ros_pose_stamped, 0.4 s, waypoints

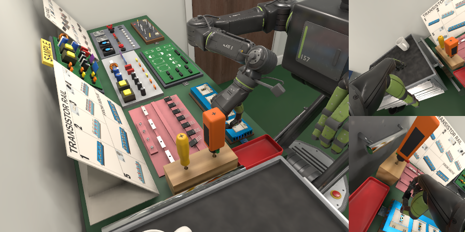R 459 -1 863, 1 0 -100, 99 -13 1, 11, tips 18 28 107, 18 63 107, 6 45 65, -10 41 58, -22 41 53. L 457 289 1124, 0 0 -100, -100 0 0, 96, tips 15 12 123, 21 -106 124, 4 -106 125, -13 -107 122, -28 -104 102. Base. Camera 814 425 1431, -30 -67 -68, -87 49 -10
right_pose: {position: {x: 0.4586, y: -0.0013, z: 0.8625}, orientation: {x: 0.752, y: 0.660, z: 0.006, w: 0.003}}
right_gripper: {position: 0.0111}
right_thumb: {thumb_x: 0.0175, thumb_y: 0.0281, thumb_z: 0.1072}
right_index: {index_x: 0.0177, index_y: 0.0635, index_z: 0.1074}
right_middle: {middle_x: 0.0064, middle_y: 0.0448, middle_z: 0.0651}
right_ring: {ring_x: -0.0096, ring_y: 0.0409, ring_z: 0.0579}
right_little: {little_x: -0.0215, little_y: 0.0408, little_z: 0.0527}
left_pose: {position: {x: 0.4573, y: 0.2890, z: 1.1241}, orientation: {x: 0.707, y: -0.707, z: 0.000, w: 0.001}}
left_gripper: {position: 0.0960}
left_thumb: {thumb_x: 0.0150, thumb_y: 0.0120, thumb_z: 0.1231}
left_index: {index_x: 0.0211, index_y: -0.1056, index_z: 0.1242}
left_middle: {middle_x: 0.0040, middle_y: -0.1062, middle_z: 0.1253}
left_ring: {ring_x: -0.0126, ring_y: -0.1069, ring_z: 0.1215}
left_little: {little_x: -0.0281, little_y: -0.1044, little_z: 0.1022}
base: {forward: 0.0000, left: 0.0000, turn_left: 0.000}

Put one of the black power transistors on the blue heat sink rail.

right_pose: {position: {x: 0.3973, y: -0.0045, z: 0.8455}, orientation: {x: 0.743, y: 0.669, z: 0.000, w: 0.000}}
right_gripper: {position: 0.0000}
right_thumb: {thumb_x: 0.0174, thumb_y: 0.0309, thumb_z: 0.1051}
right_index: {index_x: 0.0185, index_y: 0.0603, index_z: 0.1064}
right_middle: {middle_x: 0.0064, middle_y: 0.0449, middle_z: 0.0650}
right_ring: {ring_x: -0.0106, ring_y: 0.0418, ring_z: 0.0571}
right_little: {little_x: -0.0215, little_y: 0.0417, little_z: 0.0518}
left_pose: {position: {x: 0.4578, y: 0.2892, z: 1.1237}, orientation: {x: 0.707, y: -0.707, z: 0.000, w: 0.001}}
base: {forward: 0.0001, left: -0.0002, turn_left: 0.000}
